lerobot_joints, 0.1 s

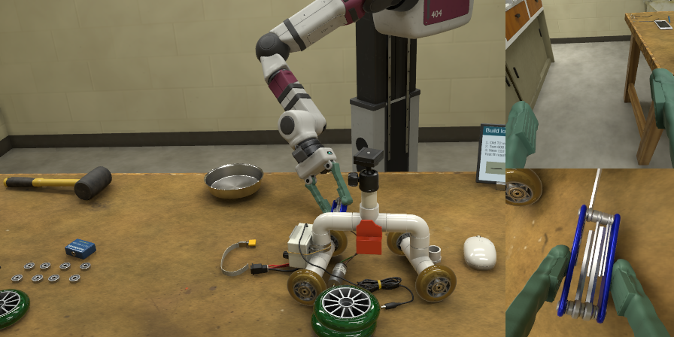R joints -43 55 101 31 -8 85, 269 -539 44, 74 -10 -66, -64 -41 -65, 36. L joints 1 62 51 -33 76 -92, 436 474 228, 71 -68 -21, -64 -74 21, 100. Torso joints 796. Camera 1127 -1280 669, -77 48 -42, 56 82 -9
{"right_j1.pos": -42.9, "right_j2.pos": 54.5, "right_j3.pos": 101.3, "right_j4.pos": 31.1, "right_j5.pos": -7.8, "right_j6.pos": 85.1, "right_grip.pos": 36, "left_j1.pos": 1.4, "left_j2.pos": 61.6, "left_j3.pos": 50.6, "left_j4.pos": -32.5, "left_j5.pos": 76.2, "left_j6.pos": -92.0, "left_grip.pos": 100, "t1.pos": 795.7}

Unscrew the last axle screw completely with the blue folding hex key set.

{"right_j1.pos": -42.8, "right_j2.pos": 54.6, "right_j3.pos": 100.8, "right_j4.pos": 33.6, "right_j5.pos": -6.6, "right_j6.pos": 83.1, "right_grip.pos": 0, "left_j1.pos": 1.4, "left_j2.pos": 61.6, "left_j3.pos": 50.5, "left_j4.pos": -32.5, "left_j5.pos": 76.2, "left_j6.pos": -92.1, "left_grip.pos": 100, "t1.pos": 795.8}
